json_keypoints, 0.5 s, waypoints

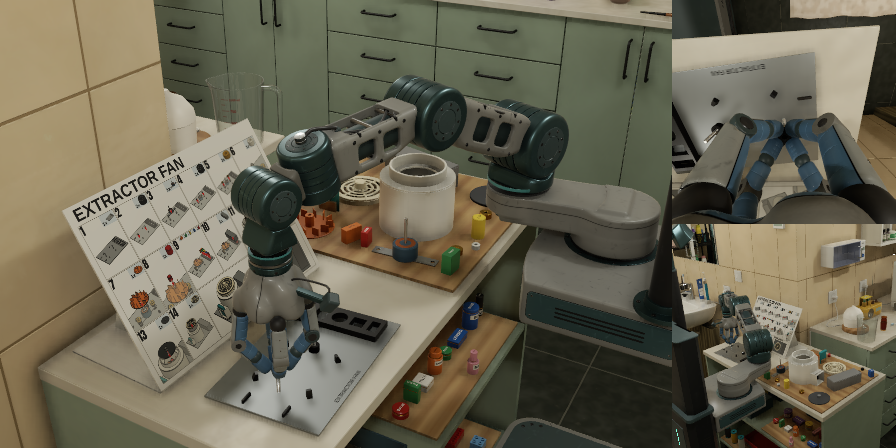R 394 520 63, -1 0 -100, 75 66 -1, 12, tips 0 -14 157, 15 0 157, 0 17 157, -16 0 157. Base. Camera -175 1286 797, 46 -75 -47, -86 -51 -1
{"arm": {"points": [395.3, 520.5, 183.4, 382.5, 509.8, 63.5, 406.4, 531.0, 63.3], "thumb": [0.0, -14.2, 156.9], "index": [15.4, 0.0, 157.1], "middle": [0.0, 16.8, 156.8], "ring": [-15.6, 0.0, 157.1]}, "base": [0.0, 0.0, 0.000]}

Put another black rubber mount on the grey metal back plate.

{"arm": {"points": [395.4, 520.7, 178.2, 386.9, 513.8, 58.3, 402.2, 527.5, 58.1], "thumb": [0.0, -6.1, 152.9], "index": [0.4, 1.0, 149.1], "middle": [0.0, 1.9, 148.8], "ring": [-0.6, 1.0, 149.1]}}
